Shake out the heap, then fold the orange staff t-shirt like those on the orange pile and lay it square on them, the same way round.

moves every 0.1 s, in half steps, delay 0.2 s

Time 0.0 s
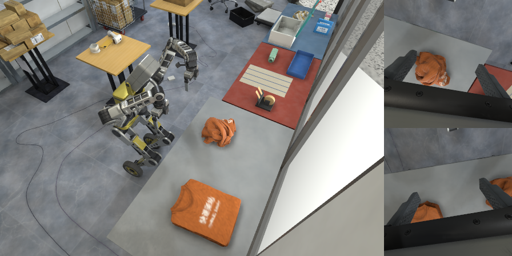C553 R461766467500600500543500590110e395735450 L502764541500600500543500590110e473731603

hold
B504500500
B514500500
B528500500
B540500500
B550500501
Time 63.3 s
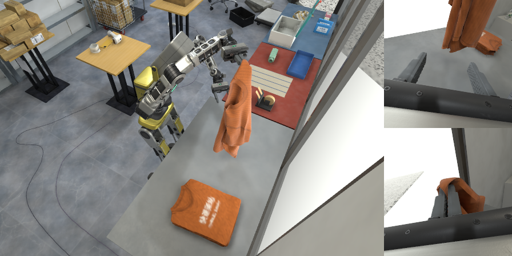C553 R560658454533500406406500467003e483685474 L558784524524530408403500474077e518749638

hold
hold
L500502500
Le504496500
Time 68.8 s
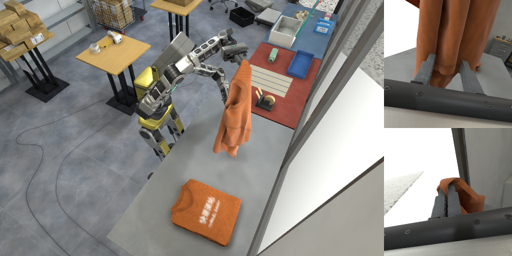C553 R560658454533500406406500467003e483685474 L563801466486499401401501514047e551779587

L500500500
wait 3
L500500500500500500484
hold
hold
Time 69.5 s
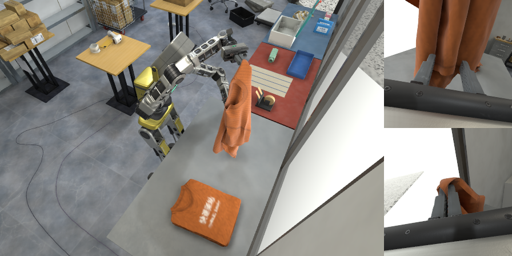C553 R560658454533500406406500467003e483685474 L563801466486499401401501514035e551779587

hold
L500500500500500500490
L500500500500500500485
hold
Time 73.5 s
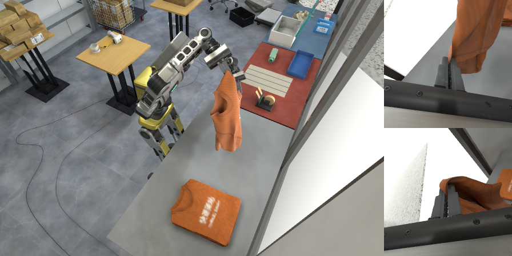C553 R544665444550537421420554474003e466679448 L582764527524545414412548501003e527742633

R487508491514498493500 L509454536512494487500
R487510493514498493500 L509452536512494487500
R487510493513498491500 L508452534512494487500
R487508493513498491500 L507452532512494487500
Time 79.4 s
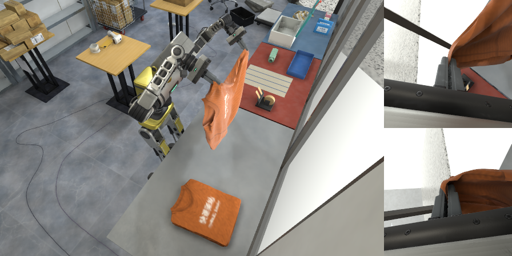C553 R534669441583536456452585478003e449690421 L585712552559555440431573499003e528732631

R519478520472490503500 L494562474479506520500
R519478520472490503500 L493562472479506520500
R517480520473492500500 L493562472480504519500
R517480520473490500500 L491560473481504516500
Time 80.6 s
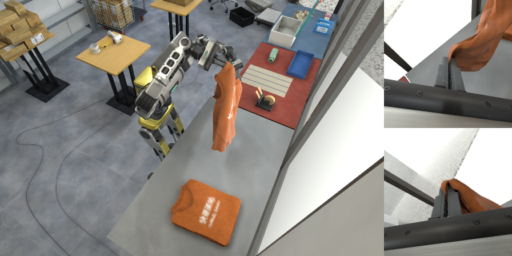C553 R546656455590514459458550424003e456685430 L578752530532541414408536483003e522745636

R515486521474490502500e501494511 L479554446485504514500
R514484522474490502500 L478554444485502514500
R513486520474490502500e502498504 L477554442483502515500e542486472
R514488520473492500500 L476552440483504515500
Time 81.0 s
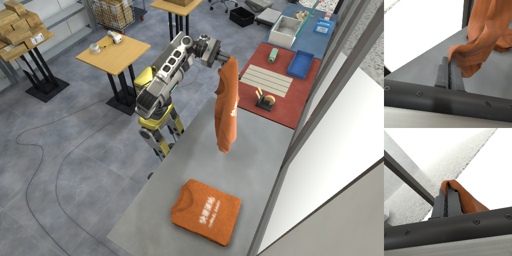C553 R549653459593508464463532413003e457684432 L573765518525533409404523482003e527744633

R512488519476492501500 L481544445484504513500
R512490519479492502500 L481542449486502512500
R511490517479492502500 L480538452488502511500
R508492516480494501500 L481536454488504511500
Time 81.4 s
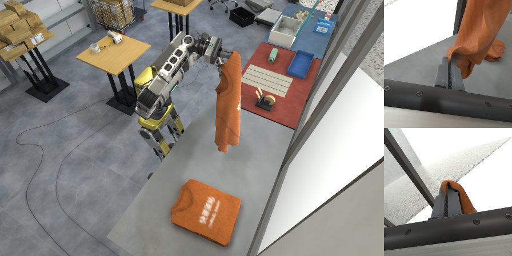C553 R552651463595503469469515406003e458683433 L569775506520524405402510482003e537745625

R507494514482494500500 L484532459489502510500e521556471
R505496511487494500500 L488524468493502508500e517536476
R503496505491496500500 L491514478496502506525e510524484
L495508491497500504500e504510494
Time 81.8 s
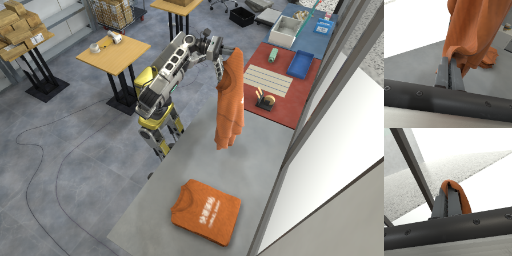C553 R554649466596500473473502404003e459683434 L565782496517518403401502484003e543755619

Le500502500
hold
L500500500500500500533
hold
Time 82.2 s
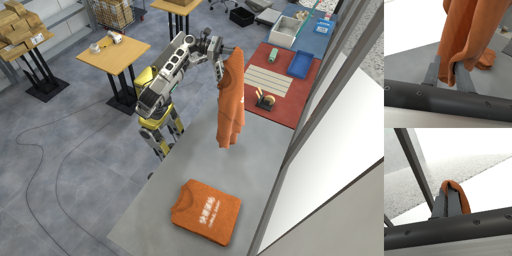C553 R554649467596500474474500404003e459683434 L565783495516517403401500484028e543756618

hold
hold
L500498504
L497498513
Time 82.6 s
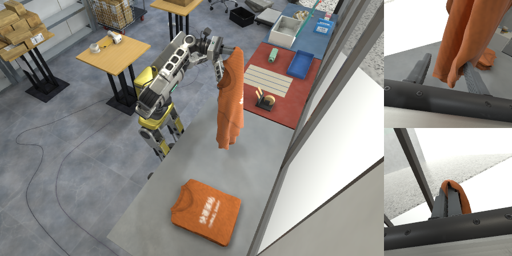C553 R554649467596500474474500404003e459683434 L565783495516517403401500484061e543757618

L496496522
L495492534
L495492543
L495492547
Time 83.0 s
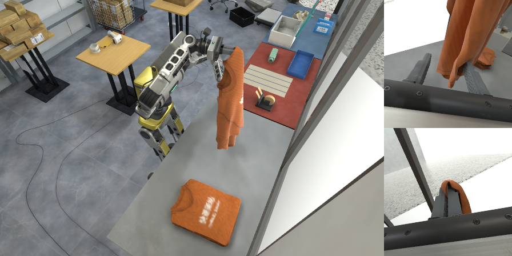C553 R554649467596500474474500404003e459683434 L564782500516517403401500483061e538759622

L494490546
L496490540
L497492533
L497494526
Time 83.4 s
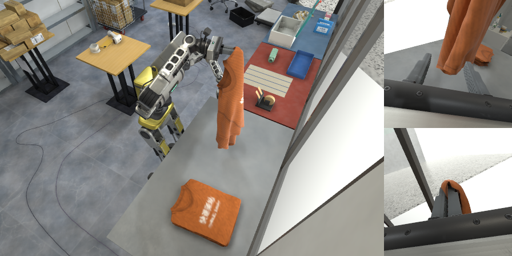C553 R554649467596500474474500404003e459683434 L563780510516517403401500483061e528762630

L499496516500500500500
L499498507
hold
hold
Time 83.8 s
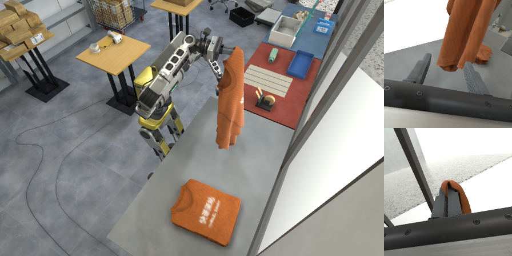C553 R554649467596500474474500404003e459683434 L562779514516517403401500484061e524760633

hold
hold
hold
hold
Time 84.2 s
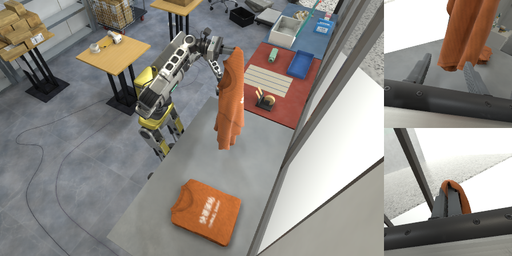C553 R554649467596500474474500404003e459683434 L562779514516517403401500484061e524760633

hold
hold
hold
hold
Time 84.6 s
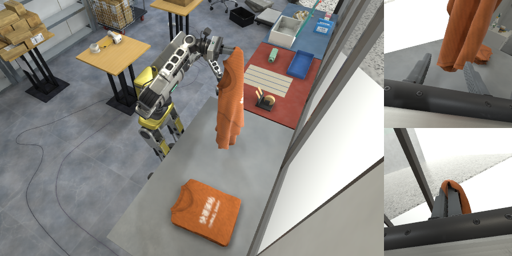C553 R554649467596500474474500404003e459683434 L562779514516517403401500484061e524760633

hold
hold
hold
hold
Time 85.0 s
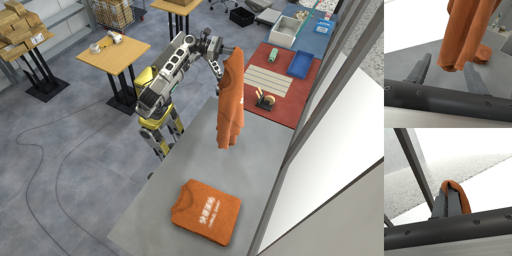C553 R554649467596500474474500404003e459683434 L562779514516517403401500484061e524760633

hold
hold
hold
hold
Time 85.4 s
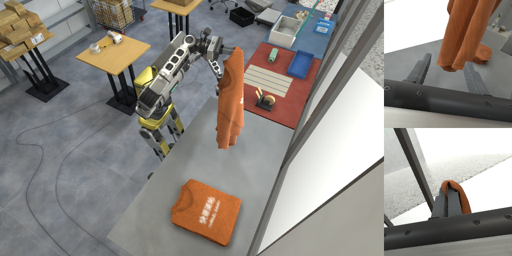C553 R554649467596500474474500404003e459683434 L562779514516517403401500484061e524760633

hold
hold
hold
hold
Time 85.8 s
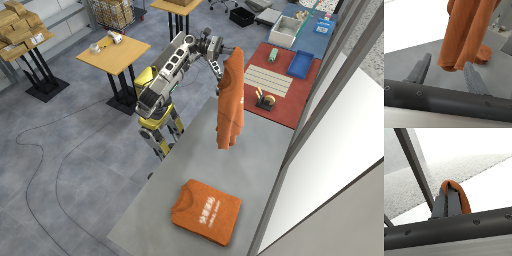C553 R554649467596500474474500404003e459683434 L562779514516517403401500484061e524760633

hold
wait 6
R501500497500504500500
R502500495500510500500
R503500492500514500500
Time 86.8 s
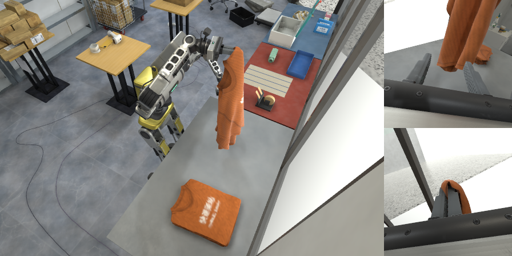C553 R554649467596500473473500404003e459683434 L562779514516517403401500484061e524760633

R503500487500518500500
R502500486500522500500
R503502485500526500500
R503502485500526500500
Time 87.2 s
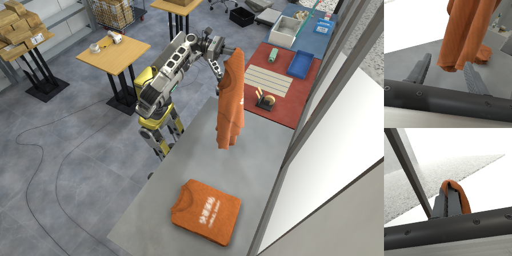C553 R555649464592500462462500408003e460681439 L562779514516517403401500484061e524760633

R503502485499524498500
R501500484499524498500
R501500484500526500500
R502500486500526500500
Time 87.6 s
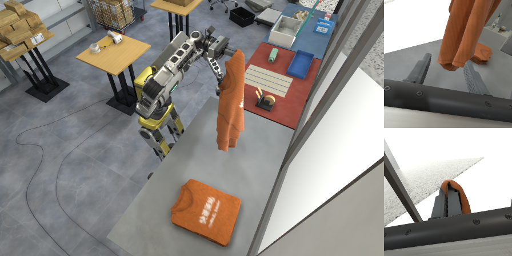C553 R556650461583500445445500417003e463679445 L562779514516517403401500484061e524760633

R502502486500524500500
R501502484500524500500
R501502484498526501500
R503502487498526501500
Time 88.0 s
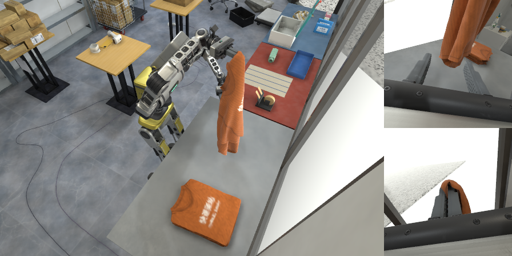C553 R556650457571500430430500429003e467678453 L562779514516517403401500484061e524760633

R503502487500524500500
R500502487499524498500
R499502485499526498500
R502502486500526500500
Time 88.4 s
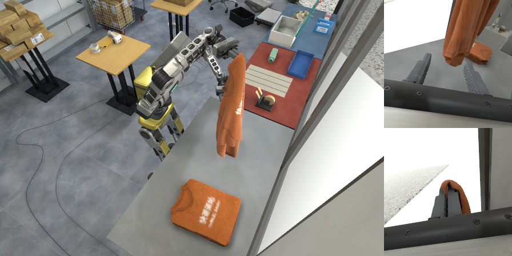C553 R556651454556500417417500444003e473679460 L562779514516517403401500483061e524760633

R503502487500524500500
R500502487500524500500
R498502487500524500500
R500500491498522501500
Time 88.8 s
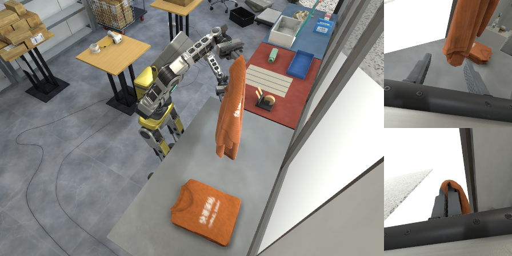C553 R556651451539500408408500461003e480683469 L562779514516517403401500483061e524760633

R501500493498518501500
R499500494499514498500
R497500495499510498500
R499500498
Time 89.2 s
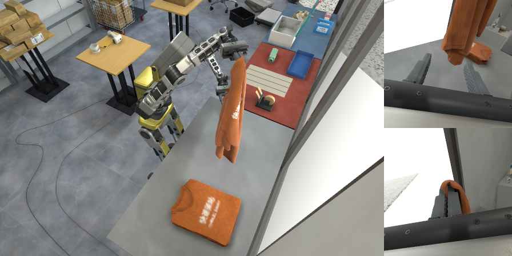C553 R556652449525500403403500475003e486688476 L563779514516517403401500483061e524760633

hold
hold
hold
hold
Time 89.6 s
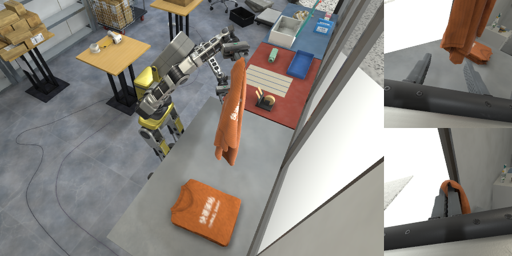C553 R556652448522500402402500478003e487689477 L562779514516517403401500484061e524760633

hold
hold
hold
hold
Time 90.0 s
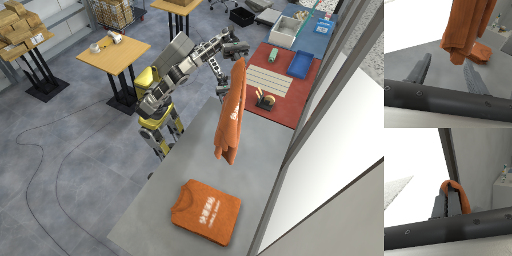C553 R556652448522500402402500478003e487689477 L562779514516517403401500484061e524760633

hold
hold
hold
hold
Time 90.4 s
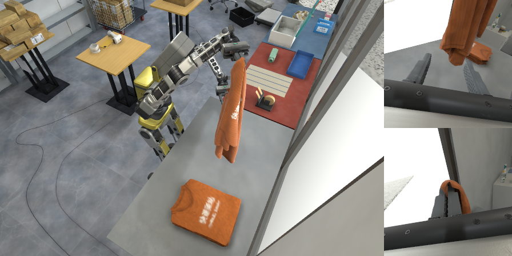C553 R556652448522500402402500478003e487689477 L562779514516517403401500484061e524760633

hold
hold
hold
hold
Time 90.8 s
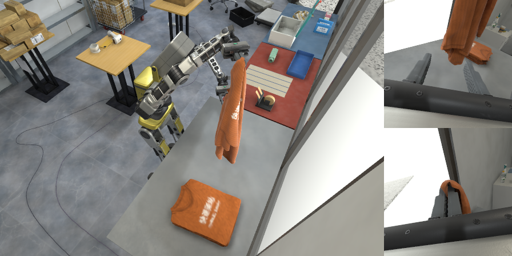C553 R556652448522500402402500478003e487689477 L562779514516517403401500484061e524760633

hold
hold
hold
hold
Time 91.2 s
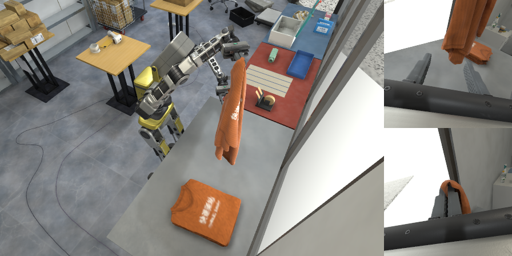C553 R556652448522500402402500478003e487689477 L562779514516517403401500484061e524760633

hold
hold
hold
hold
hold
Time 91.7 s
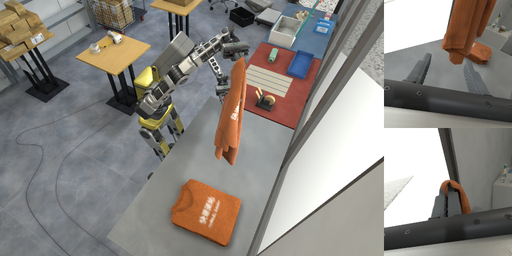C553 R556652448522500402402500478003e487689477 L562779514516517403401500484061e524760633

hold
hold
hold
hold
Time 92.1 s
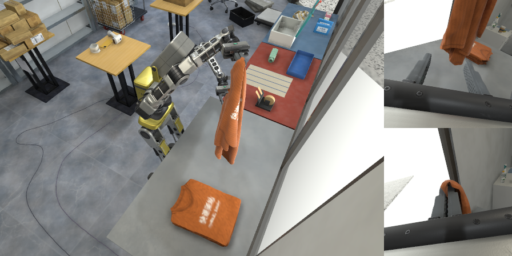C553 R556652448522500402402500478003e487689477 L562779514516517403401500484061e524760633

hold
L495494494500502500500
L488484486497504499500
L483474475496508500500
L479468468496510500497
L477462463495510498500
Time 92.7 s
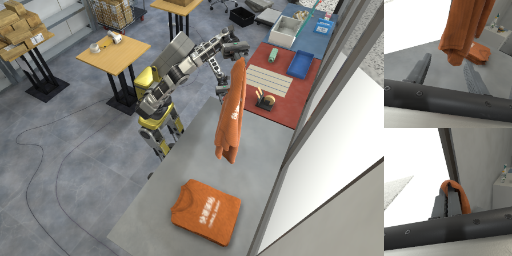C553 R556652448522500402402500478003e487689477 L561777512514516402401500486061e526761632

L473458460493510499500
L472458458493512499500
L473458455493512499500e538496469
L476458456494512501500
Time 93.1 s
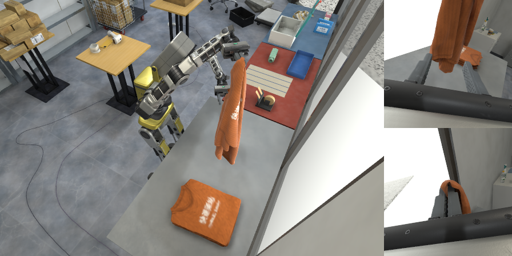C553 R556652448522500402402500478003e487689477 L555768503506511401400500494058e533761627

L476460458496510500497
L481470467496506500500
L488476477497500499500e521484480
L490480480497498499500e521474485
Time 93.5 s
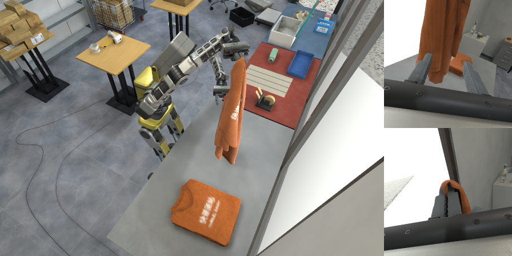C553 R556652448522500402402500478003e487689477 L550760494498507400400500502055e541759620

L488482481e519486484
L487480475498498501500
L486470464496496502500
L486462455496494500500
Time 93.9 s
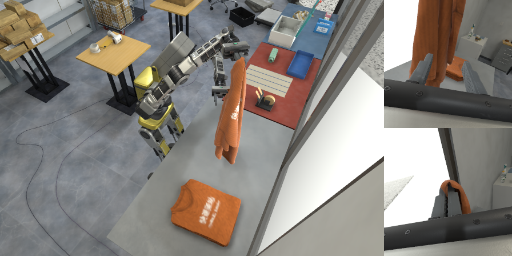C553 R556652448522500402402500478003e487689477 L547755489498505400400501502055e545758615

L485460454496494500500
L485462458496494500500
L486466464496494500500
L489474470496496500500
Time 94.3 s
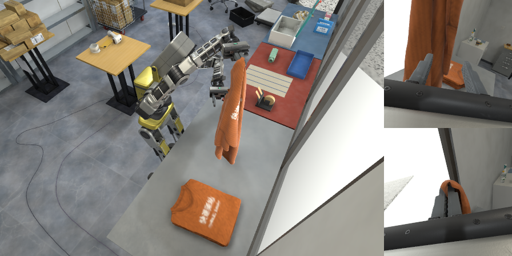C553 R556652448522500402402500478003e487689477 L544747480502502400400500498055e550770601

L493482477
L495488485
hold
hold
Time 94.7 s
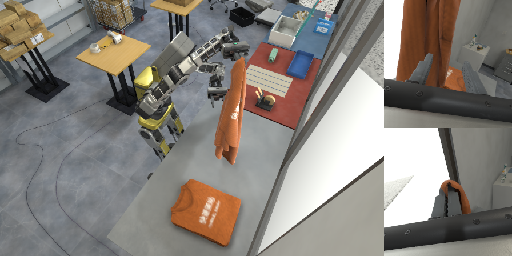C553 R556652448522500402402500478003e487689477 L541742473504500400400500496055e552773592

L500500500
hold
hold
L504496496500502500497
L511490490500506500493
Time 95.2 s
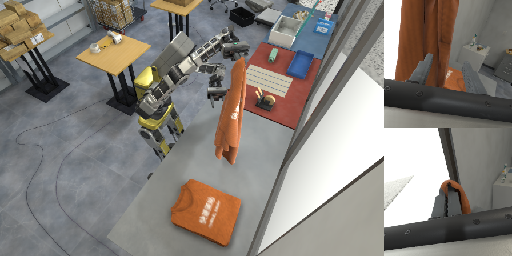C553 R556652448522500402402500478003e487689477 L541742473504500400400501496055e552774591

L514484484500510500500e515460499
L518482478500512500493e519452497
L515484472500514500500e519448488
L511486470500514500500
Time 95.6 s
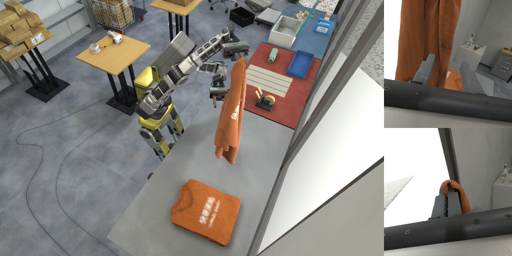C553 R556652448522500402402500478003e487689477 L544739469497500400400500503041e555766590

L510490466500508500500
L504496464
L498500465500502500500
L495500469
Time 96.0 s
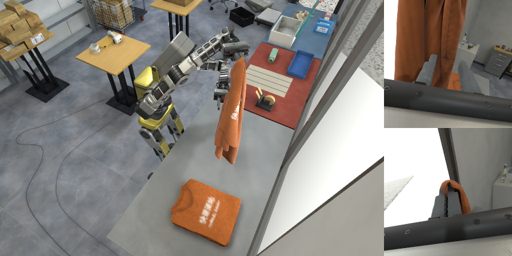C553 R556652448522500402402500478003e487689477 L546736462491500400400500509041e558760584

L495500473
L495500480
L497500490
hold
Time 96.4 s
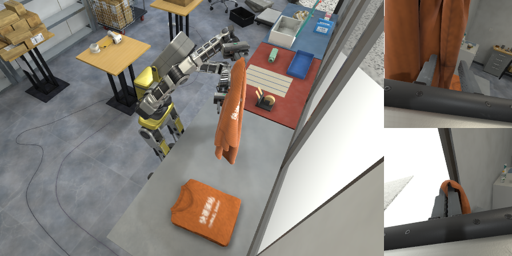C553 R556652448522500402402500478003e487689477 L545737456490500401401500510041e559761578

hold
hold
hold
hold
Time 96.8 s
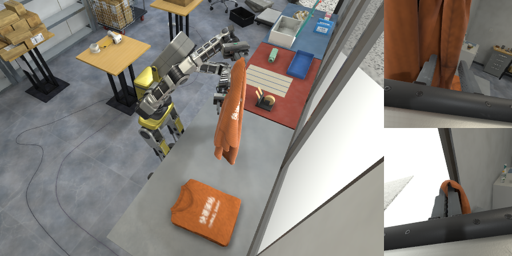C553 R556652448522500402402500478003e487689477 L545737455490500401401500510041e559761577

hold
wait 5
L500500500500500500490
L500500500500500500487
hold
